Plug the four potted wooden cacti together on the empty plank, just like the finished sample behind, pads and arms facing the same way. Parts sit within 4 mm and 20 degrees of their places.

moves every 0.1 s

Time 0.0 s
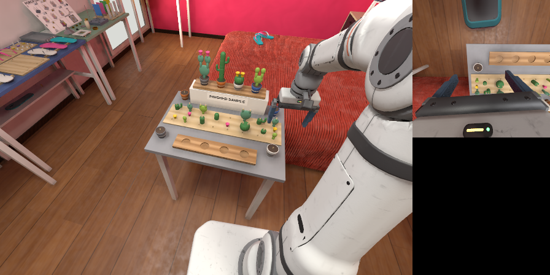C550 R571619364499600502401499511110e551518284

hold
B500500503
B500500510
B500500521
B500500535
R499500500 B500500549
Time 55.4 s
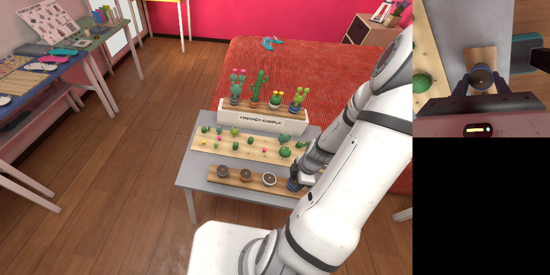C550 R592678333498600499484499401055e574532306

R500502499
R500504498
R501505499
R501505499
R500504500
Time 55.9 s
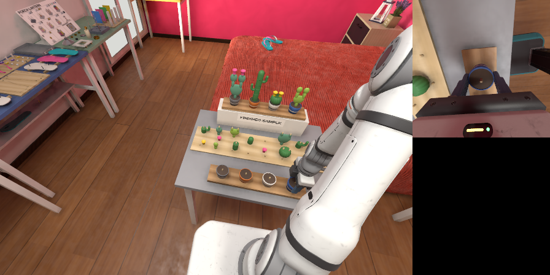C550 R592681332498600499484499401055e575533307

R500503500
R500502500
hold
hold
R500501500500500500517
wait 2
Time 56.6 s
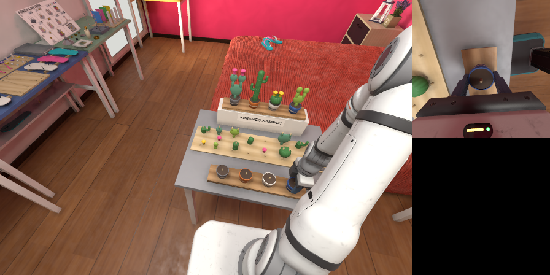C550 R592681333498600499484499401055e576534308

hold
hold
hold
hold
hold
R500496500
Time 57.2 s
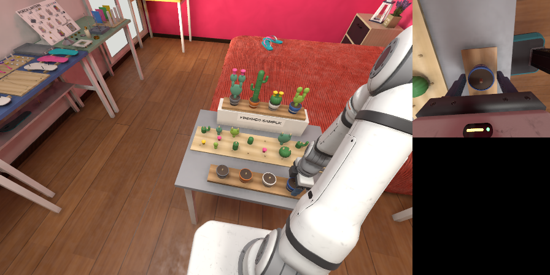C550 R592682333498600499484499401072e576534308

R500492500
R499485499
R499478499
R500469500
R502464503500500500492
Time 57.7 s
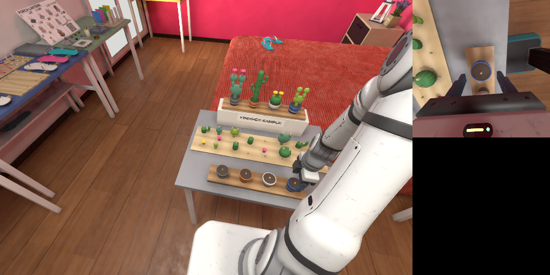C550 R592670333498600500484499401072e571528300

R503463516
R504467530
R504480541499500500492
R505493545
R504500546500500501492
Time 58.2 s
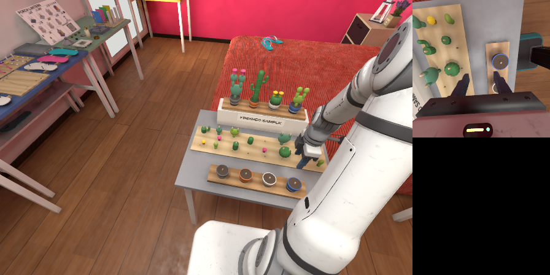C550 R594659351498600499484498401052e566526299

R503501546
R503501546501500500492
R504501546
R505500546500500500492
R506499546
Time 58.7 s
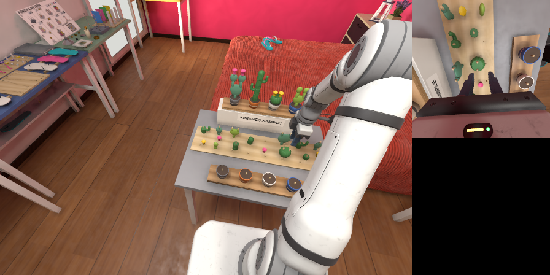C550 R596659376498600498484498401032e569535314

R506501547
R505504546
R503516532
R501528516
R499530504
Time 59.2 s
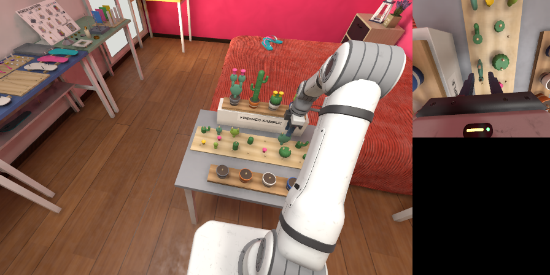C550 R598667392498600498484498401032e571547327

R499525500
R499517499
R500510500
R500505500
R501502500
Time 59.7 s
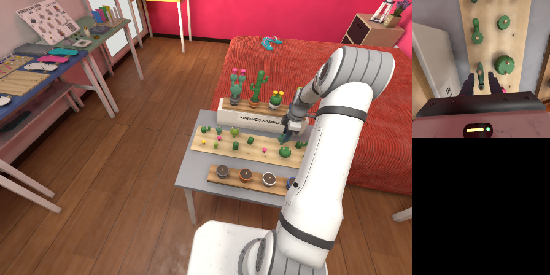C550 R598674392498600499484499401032e573551330

R501501500
R501501500
hold
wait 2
R501501500500500500492
R501503500
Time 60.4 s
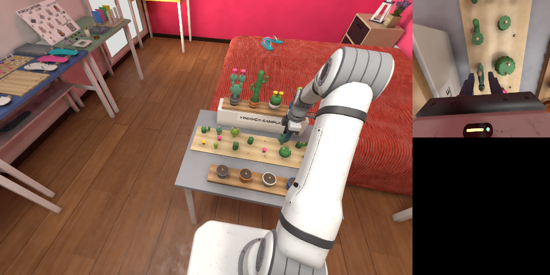C550 R598674393498600499484499401032e573551331

R500508501
R500512501
R500513500
R500512499
R499508499
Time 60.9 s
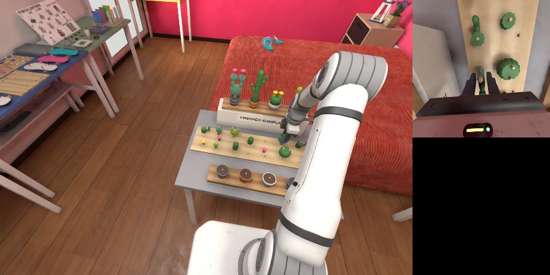C550 R598680393498600499484499401024e574555333

R499504499
R500502500
R500502500
hold
hold
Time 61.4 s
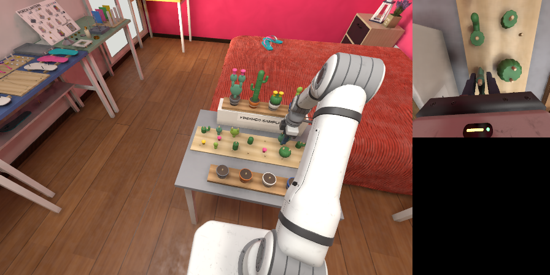C550 R598682393498600499484499401024e574555334

hold
R500500499500500500492
hold
hold
R500499500500500500493
hold
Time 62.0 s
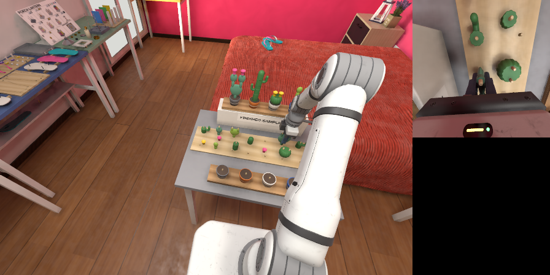C550 R598682392498600499484498401014e574555334

hold
R500500500
R500500500500500500494
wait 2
R500498500
R500497501
R500495501
R500492500
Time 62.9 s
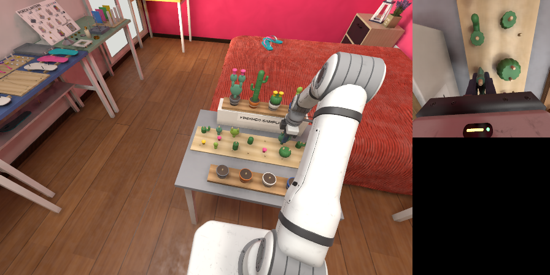C550 R598680393498600498484498401014e574555333

R500487500
R500483499
R500476499
R500470499
R495465497
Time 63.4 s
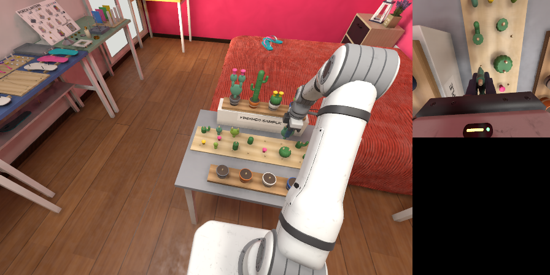C550 R598668392498600499484499401014e572549329

R488465492
R477476487
R467489482
R462498480
R460499479
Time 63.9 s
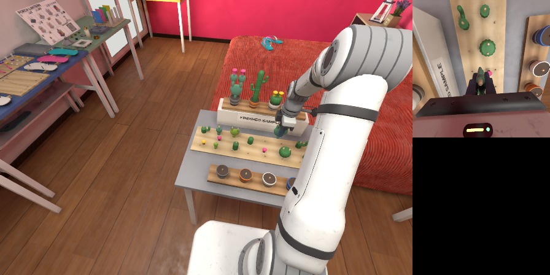C550 R583660384498600499484499401014e564538320

R460499477
R459499477
R459500477
R460501477
R461501477
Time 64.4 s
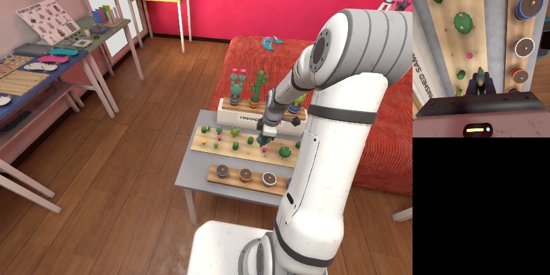C550 R561660372498600499484499401014e553531313

R462501478
R463502478
R463502478
R461501478
R460499478
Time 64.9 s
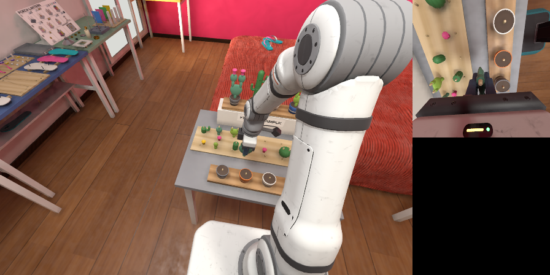C550 R540661360498600499484499401014e543527306

R460498478
R461498478
R462500479
R466503481
R476509487
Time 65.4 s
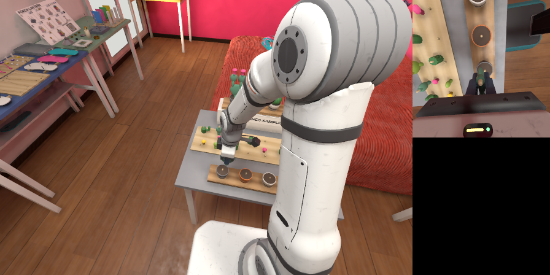C550 R521661349498600499484499401014e535524300

R487515492
R495514497
R499509499
R500504500
R500502500
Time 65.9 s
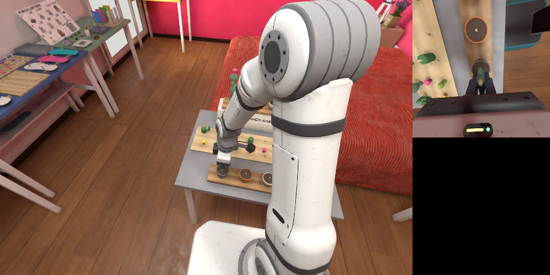C550 R519667348498600499484498401014e532526304

R500501500
R500501499
hold
hold
hold
R500499501499501500500
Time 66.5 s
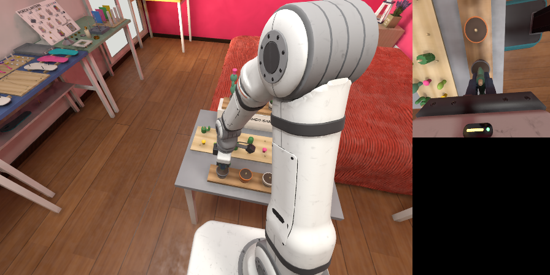C550 R519667348498600499484498401014e532527304

R500499501498502501500
R500500501
R500501501
R500502500
R500503500
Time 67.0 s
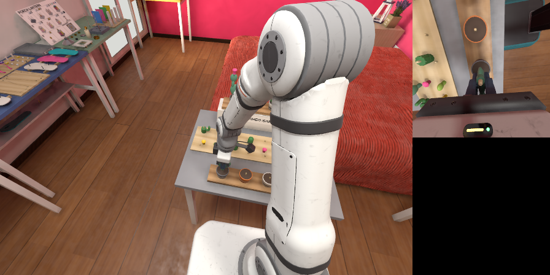C550 R519668348497600497482497402014e532527305

R500503500
R500502501
R500501500
R500501500
hold
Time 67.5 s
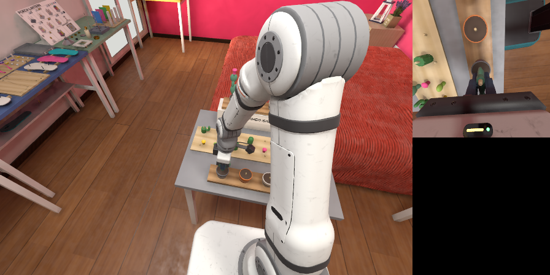C550 R519669348497600497482497402014e531528306

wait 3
R500500500
R500501499
R500502500
R500503500
R500503500
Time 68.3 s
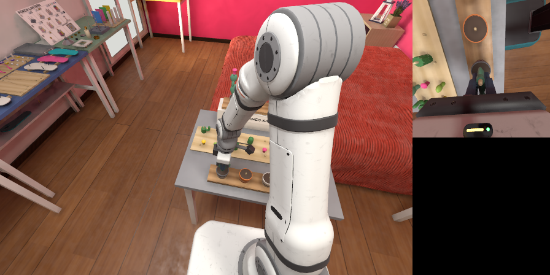C550 R519670348497600497482497402014e531528307

R500503500
R500502500
R500502500
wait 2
R500502499
hold
R500503499
